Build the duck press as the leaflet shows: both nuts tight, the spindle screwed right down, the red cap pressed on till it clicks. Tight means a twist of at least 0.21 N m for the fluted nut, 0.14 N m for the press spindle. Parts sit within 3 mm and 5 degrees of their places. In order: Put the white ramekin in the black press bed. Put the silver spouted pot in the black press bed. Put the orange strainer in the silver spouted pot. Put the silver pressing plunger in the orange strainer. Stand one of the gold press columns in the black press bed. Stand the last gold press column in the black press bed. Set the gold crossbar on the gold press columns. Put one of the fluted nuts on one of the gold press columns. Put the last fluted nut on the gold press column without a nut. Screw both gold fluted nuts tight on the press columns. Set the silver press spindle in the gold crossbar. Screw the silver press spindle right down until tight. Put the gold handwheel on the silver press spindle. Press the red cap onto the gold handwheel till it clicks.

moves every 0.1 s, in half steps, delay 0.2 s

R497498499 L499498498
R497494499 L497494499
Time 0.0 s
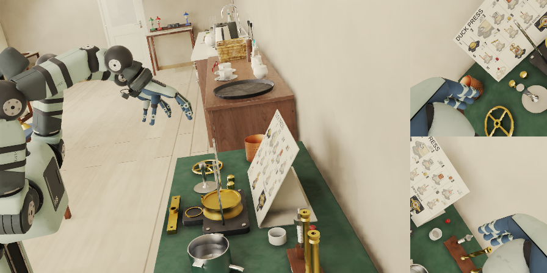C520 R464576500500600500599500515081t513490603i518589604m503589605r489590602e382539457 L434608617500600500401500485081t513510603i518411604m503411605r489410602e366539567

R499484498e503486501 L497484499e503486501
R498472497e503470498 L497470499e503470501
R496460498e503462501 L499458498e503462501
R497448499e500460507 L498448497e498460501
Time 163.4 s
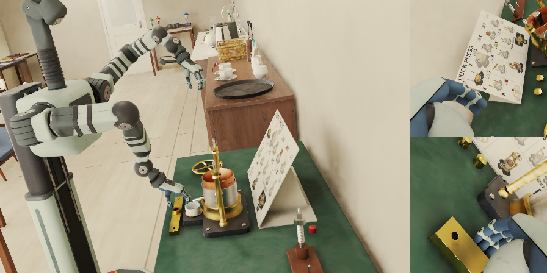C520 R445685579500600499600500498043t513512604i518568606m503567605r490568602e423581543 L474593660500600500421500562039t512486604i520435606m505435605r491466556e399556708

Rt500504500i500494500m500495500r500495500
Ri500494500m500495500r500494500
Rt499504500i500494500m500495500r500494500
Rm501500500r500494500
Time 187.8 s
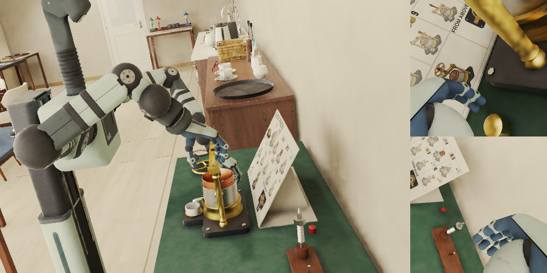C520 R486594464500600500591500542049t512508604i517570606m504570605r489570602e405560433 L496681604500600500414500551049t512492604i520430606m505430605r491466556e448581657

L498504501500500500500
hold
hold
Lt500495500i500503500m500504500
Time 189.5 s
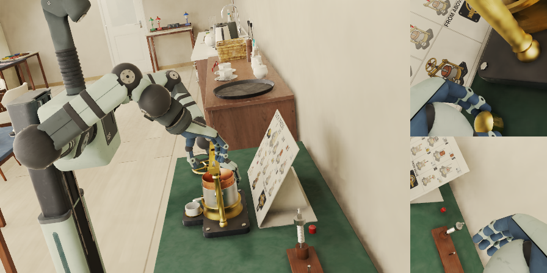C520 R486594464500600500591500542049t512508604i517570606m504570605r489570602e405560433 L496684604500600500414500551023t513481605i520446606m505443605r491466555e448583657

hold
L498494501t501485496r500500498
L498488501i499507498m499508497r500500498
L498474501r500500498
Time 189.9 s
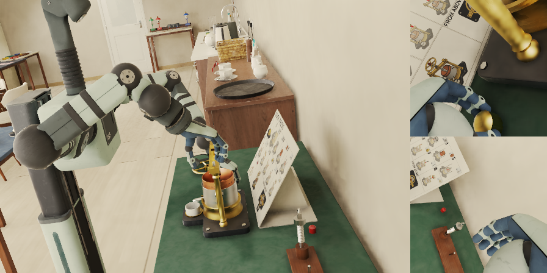C520 R486594464500600500591500542049t512508604i517570606m504570605r489570602e405560433 L496684604500600500414500551021t513479604i520446605m506444605r491466552e448583657

L496458501
L497460502t502484495m500509497r500499498
L498480501t502481495i499508498m500510497
Lt502480494i498509497m500511496r500499498
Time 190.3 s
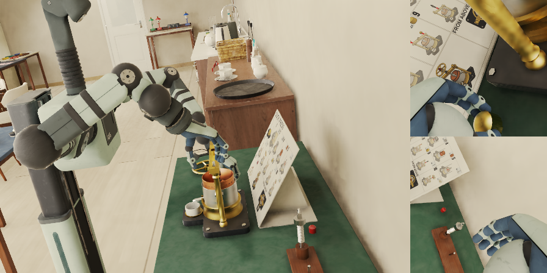C520 R486594464500600500591500542049t512508604i517570606m504570605r489570602e405560433 L496677604500600500414500551021t513479604i520447605m505444605r491466550e446578659

Lt501479494i498510497r500499498
L498498501
L502482503r500499499
L510454508
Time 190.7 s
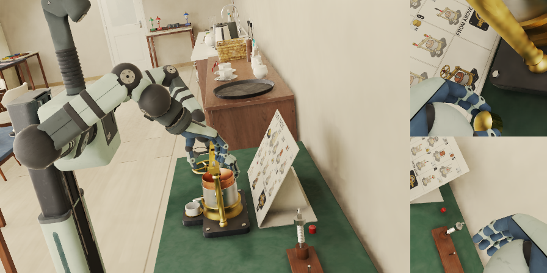C520 R486594464500600500591500542049t512508604i517570606m504570605r489570602e405560433 L496677604500600500414500551020t513478604i520447605m505444605r491465548e446578659

L516426509
L518410505
L519402496500502500500e483448507
L517400489500506500500
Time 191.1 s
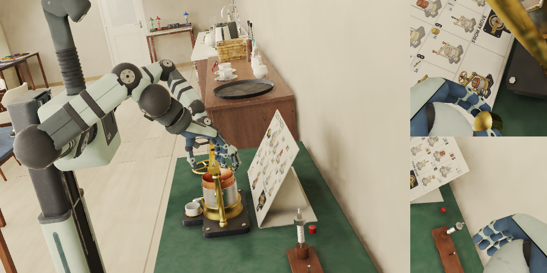C520 R486594464500600500591500542049t512508604i517570606m504570605r489570602e405560433 L499662605500600500414500551020t513478604i520447605m505444605r491464547e444568661

L514400478500506500500
L512400468500506500500
L509404460503506501500
L504406453503508501500
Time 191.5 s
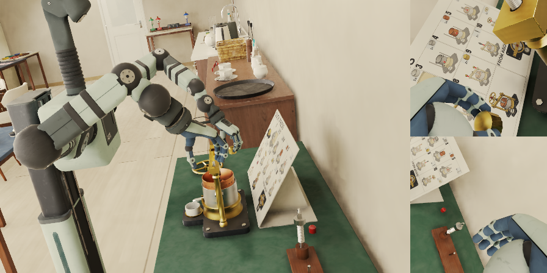C520 R486594464500600500591500541049t512508604i517570606m504570605r489570602e405560433 L503640600500600500417500555020t513478604i520447605m505444605r491464547e441557660

L500410447500508500500
L497418439500506500500e505460465
L493424430500506500500
L486434423500508500500
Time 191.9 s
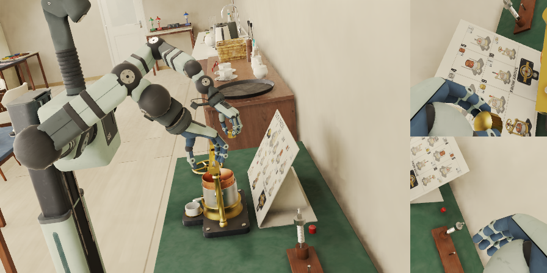C520 R486594464500600500591500542049t512508604i517570606m504570605r489570602e405560433 L504621588500600501420500559020t513478604i520447605m505444605r491464547e441545652

L481444416500508500500
L477456414500506500500
L474466409499506498500
L473478407499508498500
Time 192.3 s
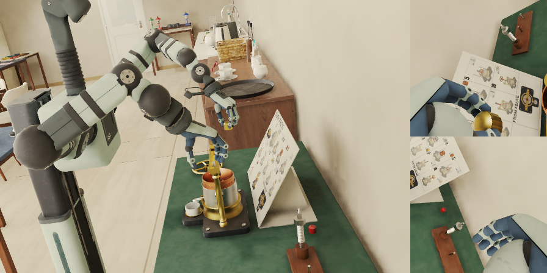C520 R486594464500600500591500542049t512508604i517570606m504570605r489570602e405560433 L500609570500600501423499564020t513478604i520447605m505444605r491464547e444537640

L470490407500508500500e522492429
L467502409500506500500
L465516413499506498500
L462530419499506498500
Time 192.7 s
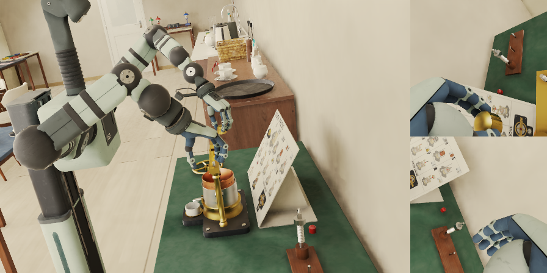C520 R486594464500600500591500542049t512508604i517570606m504570605r489570602e405560433 L494606548500600501426499568020t513478604i520447605m505444605r491464547e448534624

L465536434500506500500
L471538450500506500500
L481526469
L490512490
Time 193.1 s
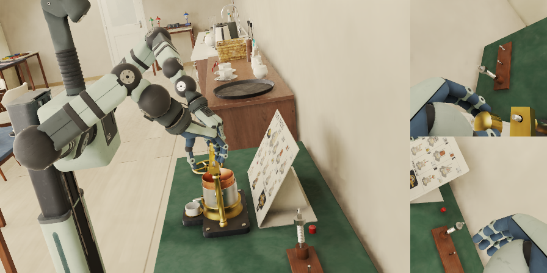C520 R486594464500600500591500541049t512508604i517570606m504570605r489570602e405560433 L487614533501600502430499571020t513478604i520447605m505444605r491464547e451536610

hold
hold
hold
hold
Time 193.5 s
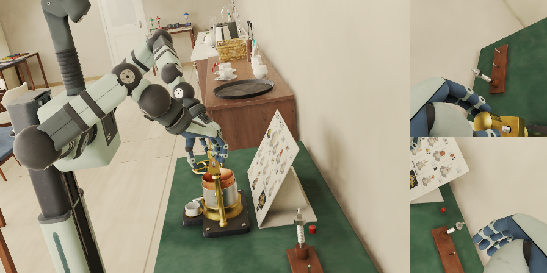C520 R486594464500600500591500542049t512508604i517570606m504570605r489570602e405560433 L486616531501600501430500571020t513478604i520447605m505444605r491464547e451537609

hold
L498496504
hold
L498498504
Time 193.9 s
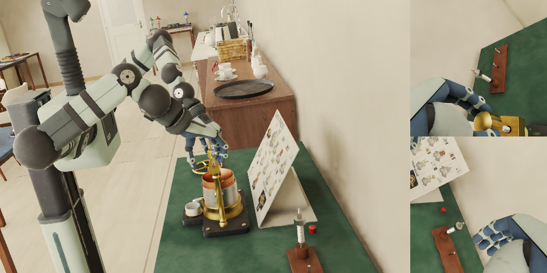C520 R486594464500600500591500542049t512508604i517570606m504570605r489570602e405560433 L486616531501600501430500571020t513478604i520447605m505444605r491464547e451537609

hold
hold
L497504499
L498512497
L499514498
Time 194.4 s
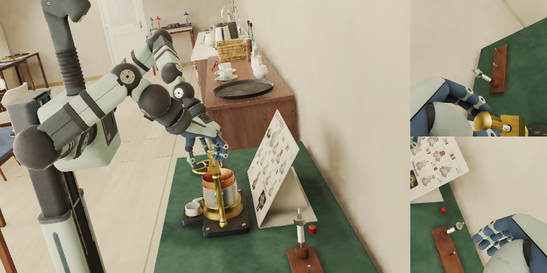C520 R486594464500600500591500542049t512508604i517570606m504570605r489570602e405560433 L486616531501600501430500571020t513478604i520447605m505444605r491464547e452537609

L498510501
L497506502
hold
hold
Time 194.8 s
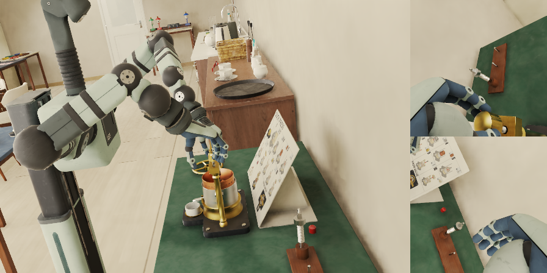C520 R486594464500600500591500541049t512508604i517570606m504570605r489570602e405560433 L486619530501600501430500571020t513478604i520447605m505444605r491464547e453538608

hold
L497496502
L495496503
hold
hold
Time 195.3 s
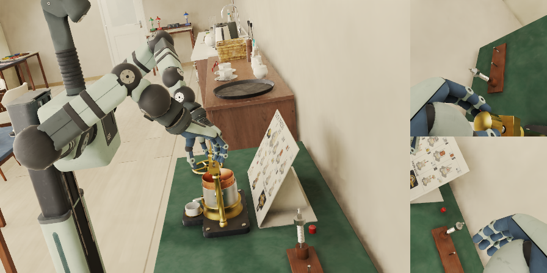C520 R486594464500600500591500542049t512508604i517570606m504570605r489570602e405560433 L486619531501600501430500571020t513478604i520447605m505444605r491464547e452538608

hold
L498504501
L498510501
L498512504
L497510502
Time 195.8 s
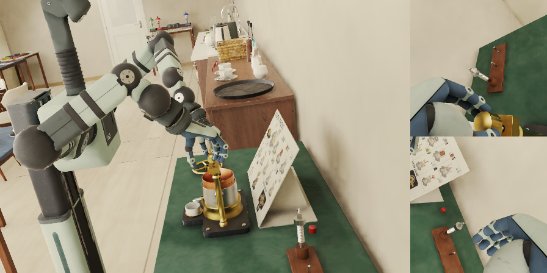C520 R486594464500600500591500542049t512508604i517570606m504570605r489570602e405560433 L486621531501600501430500571020t513478604i520447605m505444605r491464547e453539608

L497508502
L498506501
L497504502
hold
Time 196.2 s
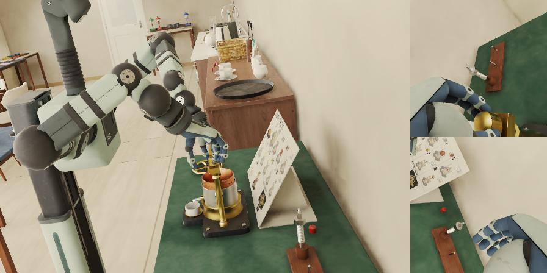C520 R486594464500600500591500542049t512508604i517570606m504570605r489570602e405560433 L486623531501600501430500571020t512478604i520447605m505444605r491464547e454540607

hold
L497500502501546502500e513522530
L497500502501590502500
L499500503498604501500
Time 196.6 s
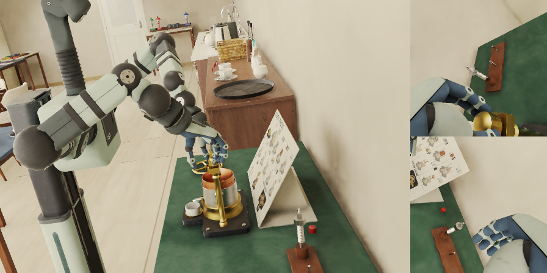C520 R486594463500600500591500542049t512508604i517570606m504570605r489570602e405560433 L486623531501600502441499581020t512478605i520448605m505444605r491464547e455542610

L501500502500606500500
L500500500500608500500
L502500499500600500500
L502500499500562500500
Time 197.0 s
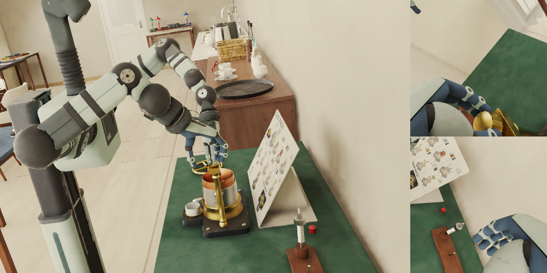C520 R486594464500600500591500542049t512508604i517570606m504570605r489570602e405560433 L486623531501600501517499599020t514479605i520448605m505445605r491464547e457547610

L500500500500520500500t498478492i499508497m500508497
L500500500
hold
Lt497484495i499506498m500506498
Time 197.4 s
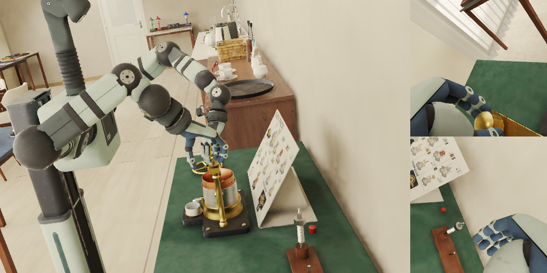C520 R486594464500600500591500542049t512508604i517570606m504570605r489570602e405560433 L486623531501600501544499590020t516479605i520447605m505446605r491464547e458548605

Lt499495499i499502499m500502499
Lt500501500i499500500m499500500
Li500499500m500499500
L500500500t499500500
L498500501500500500500t499500500i500499500m500498500
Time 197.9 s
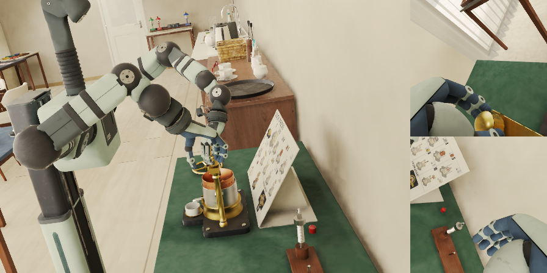C520 R486594464500600500591500541049t512508604i517570606m504570605r489570602e405560433 L486623531501600501544499590023t517481605i520446605m505445605r491464547e458548605

Lt499502500i500497500m500497500
Lt498505500i500491500m500493500r500501502
Lt497507499i500490500m500492500r500502505
Lt497504499r500502506
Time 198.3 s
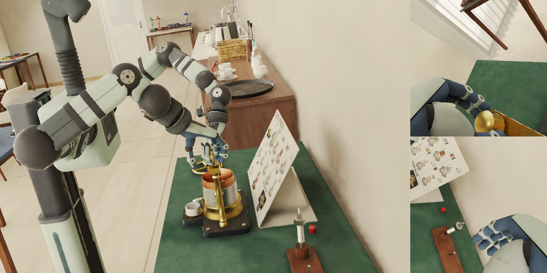C520 R486594464500600500591500542049t512508604i517570606m504570605r489570602e405560433 L486623531501600501544499590030t516484605i520442605m505441605r491464548e458548605

Lt498501500
Lt499499500r500500503
L499496503r500500502
L499482503
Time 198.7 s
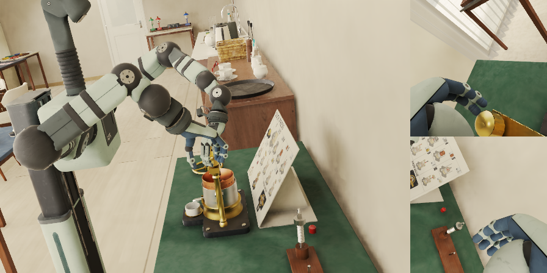C520 R486594464500600500591500542049t512508604i517570606m504570605r489570602e405560433 L486623531501600501544499590040t513488604i520435605m505435605r491466554e458548605

L499468503r500500501
L498462501
L497464502
L499476503
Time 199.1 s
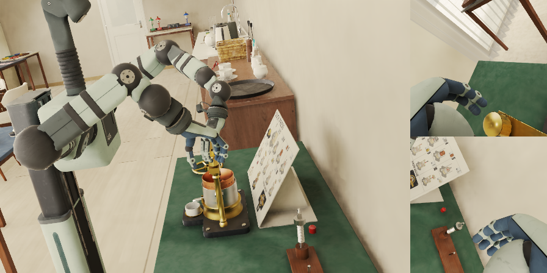C520 R486594464500600500591500542049t512508604i517570606m504570605r489570602e405560433 L486618531501600501544499590039t513487604i520435605m505435605r491466555e457546605

L499492503
hold
hold
hold
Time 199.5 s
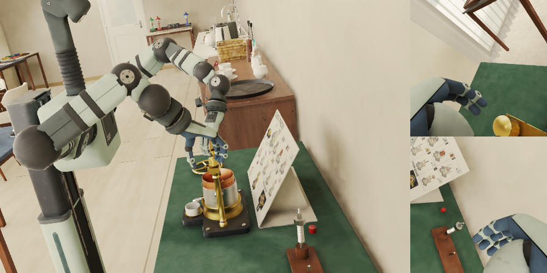C520 R486594464500600500591500542049t512508604i517570606m504570605r489570602e405560433 L486615531501600501544499590039t513487604i520435605m505435605r491466555e456544605

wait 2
L497500502
hold
L497498502
hold
L497498502
L508490509500494500500t499503500i500496500m500496500
L529472521500484500500t499505500i500495500m500494500
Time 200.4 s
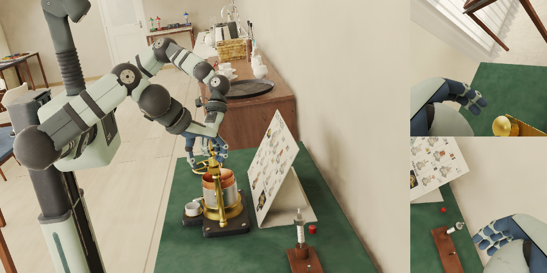C520 R486594464500600500591500542049t512508604i517570606m504570605r489570602e405560433 L486615531501600501544499590039t513487604i520435605m505435605r491466555e456544606

L545468544500474500500
L547482572500468500500m500498500
L544500593500464500500e498504572
L538514602499464498500
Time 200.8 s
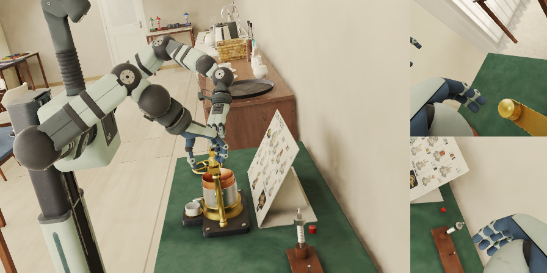C520 R486594464500600500591500542049t512508604i517570606m504570605r489570602e405560433 L495610540500600501527499596049t512492604i520430605m505430605r491466555e455542613

L531526602500464500500
L524536602500464500500
L517542600500464500500
L512548599500464500500
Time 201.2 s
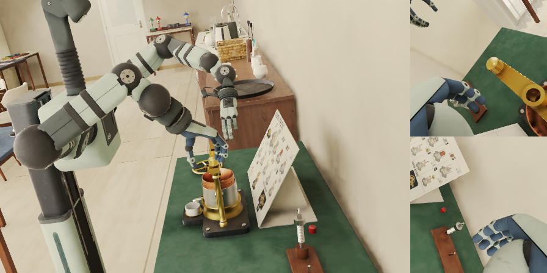C520 R486594464500600500591500542049t512508604i517570606m504570605r489570602e405560433 L503616562500600501499499600049t512492604i520430605m505430605r491466555e453544631

L506552598500464500500
L504556594500466500500
L502558588500466500500
L497564584500464500500e481540557
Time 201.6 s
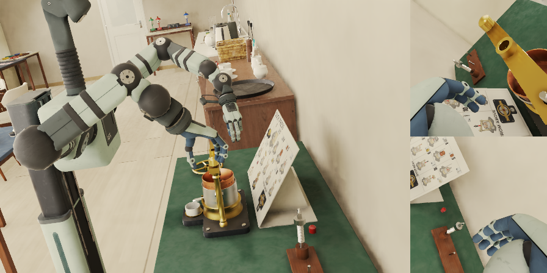C520 R486594464500600500591500542049t512508604i517570606m504570605r489570602e405560433 L505627584500600501471499596049t512492604i520430605m505430605r491466555e448549646

L493570578499464498500
L492576573499464498500
L489582568500464500500
L484584562500466500500
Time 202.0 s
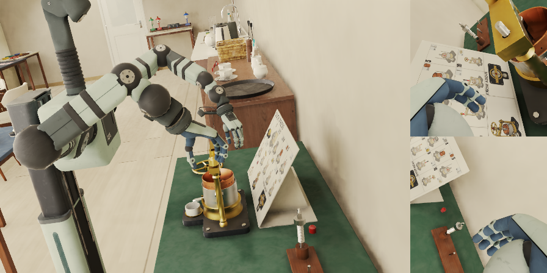C520 R486594464500600500591500542049t512508604i517570606m504570605r489570602e405560433 L504643601500600500446500584049t512492604i520430605m505430605r491466555e443558658

L479588558500472500500
L475588551500486500500
L475582541
L477572533
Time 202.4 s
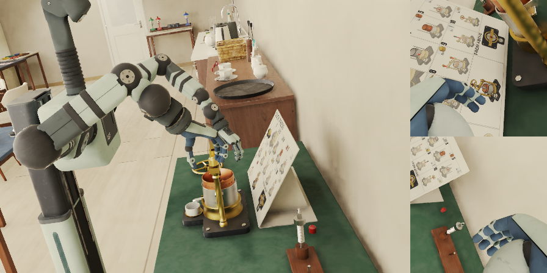C520 R486594464500600500591500542049t512508604i517570606m504570605r489570602e405560433 L500663614499600500430500572049t512492604i520430605m505430605r491466555e441568664

L483548521502500499500e496536508
L491520508e496518505
Le502504499
hold
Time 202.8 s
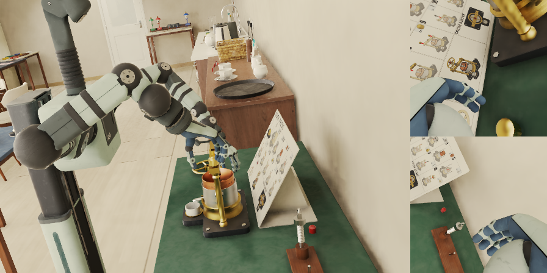C520 R486594464500600500591500542049t512508604i517570606m504570605r489570602e405560433 L497674619500600501430499572049t512492604i520430605m505430605r491466555e440575665

hold
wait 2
L501498497
hold
hold
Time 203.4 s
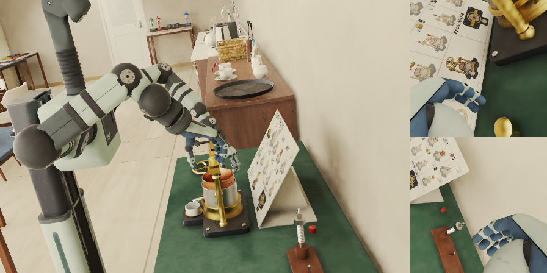C520 R486594464500600500591500542049t512508604i517570606m504570605r489570602e405560433 L497674619500600501430499572049t512492604i520430605m505430605r491466555e440575665

L498498501
hold
L498500501
L499514503
L501528504
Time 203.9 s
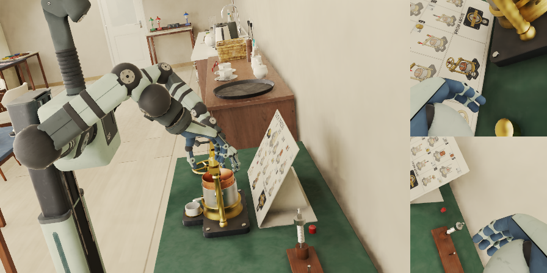C520 R486594464500600500591500542049t512508604i517570606m504570605r489570602e405560433 L497674618500600501430499572049t512492604i520430605m505430605r491466555e440575665

L501530504
L497528502
L497526502
L498524501
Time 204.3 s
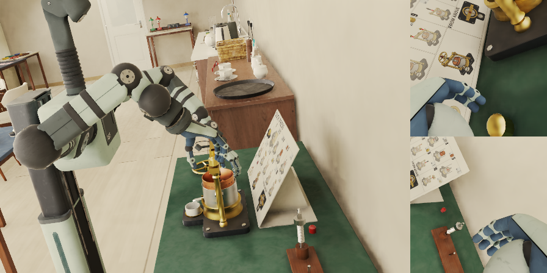C520 R486594464500600500591500542049t512508604i517570606m504570605r489570602e405560433 L497681619500600501430499572049t512492604i520430605m505430605r491466555e442579663

L497514499
hold
hold
hold
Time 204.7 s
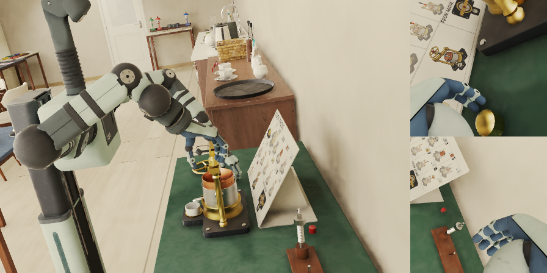C520 R486594464500600500591500542049t512508604i517570606m504570605r489570602e405560433 L497684619500600501430499572049t512492604i520430605m505430605r491466555e443582662

L498502501
L500504500
hold
L498500501
hold
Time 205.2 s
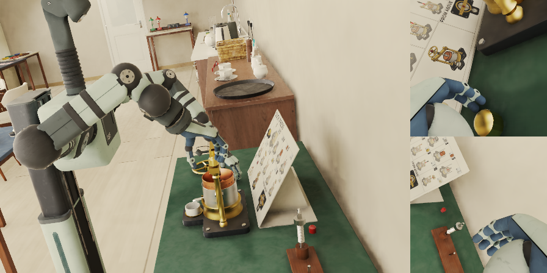C520 R486594464500600500591500542049t512508604i517570606m504570605r489570602e405560433 L497685619500600501430499572049t512492604i520430605m505430605r491466555e443582662

hold
Lt500497500i500502500m500501500
Lt500494500i500505500m500505500
Li500505500
Lt500495500i500505500m500505500
Lt500496500i500505500m500505500
Lt500496500i500505500m500505500
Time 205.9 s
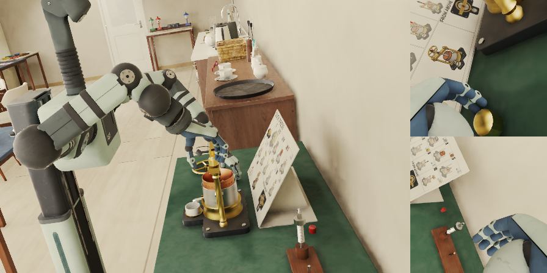C520 R486594464500600500591500542049t512508604i517570606m504570605r489570602e405560433 L497685619500600501430499572039t512486604i520435605m505435605r491466555e443582662

Lt500497500i500505500m500504500
Lt500496500i500504500m500504500
Li500504500m500504500
Lt500496500i500504500m500504500
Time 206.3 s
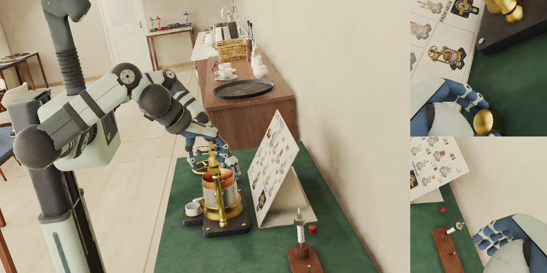C520 R486594464500600500591500542049t512508604i517570606m504570605r489570602e405560433 L497685619500600501430499572029t512482604i520441605m505440605r491466555e443582662

Lt500501500i500504500m500504500
Li499500500m500504500
Lt500495499i499501499m500501499
Lt501485497i499505499m500503498r500500498
Lt502483496i499507498m500504498
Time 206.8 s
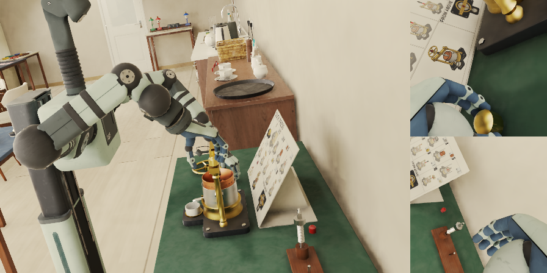C520 R486594464500600500591500542049t512508604i517570606m504570605r489570602e405560433 L497685619500600501430500572026t512483604i520444605m505445605r491466555e443582662

Lm500506498r500500497
Li499508498m500507498
Lr500500498
Lt501485496m500507498r500500498
Li499508498r500500498
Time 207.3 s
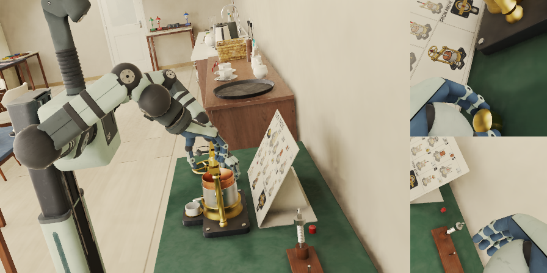C520 R486594464500600500591500542049t512508604i517570606m504570605r489570602e405560433 L497685619500600501430500572022t513479604i520445605m505444605r491466551e443582662

Lt501484496r500500498
Lt501483495i499509497m500508497r500499498
L500490500r500499498
L500482500r500499498
L497466499t501482495
L494456499m499509497r500499499
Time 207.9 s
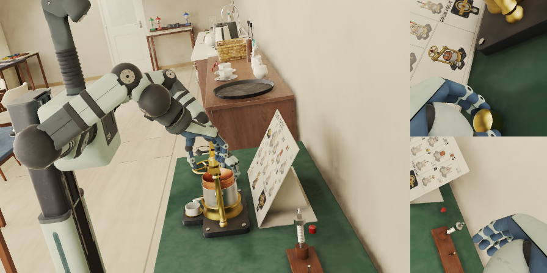C520 R486594464500600500591500542049t512508604i517570606m504570605r489570602e405560433 L497684619500600501430500572022t513479604i520445605m505444605r491465548e443581662

L497470499t502480494i498510497m499510496
L498490501
hold
hold
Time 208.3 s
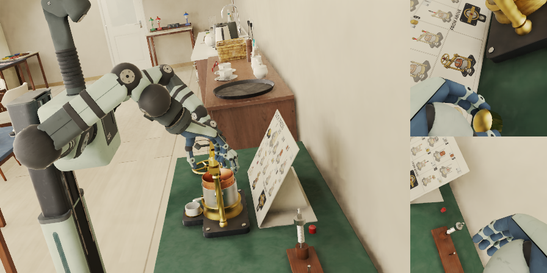C520 R486594464500600500591500542049t512508604i517570606m504570605r489570602e405560433 L497677619500600501430500572021t512479604i520445605m505444605r491464547e441577664

L497470495500490500500
L494440487500478500500
L494418480500472500500e475460517
L493412476498470501500
